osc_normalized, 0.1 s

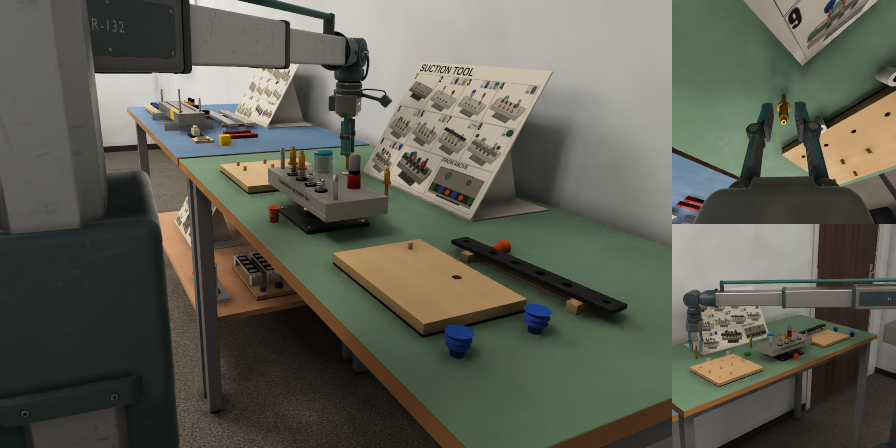R 774 -679 855, 0 0 -100, -82 57 0, 28. Base. Camera -490 -168 1109, 89 -34 -32, -35 -94 2

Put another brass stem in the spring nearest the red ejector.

[0.000, 0.000, -0.002, 0.000, 0.000, 0.000, 0.83, 0.000, 0.000, 0.000]
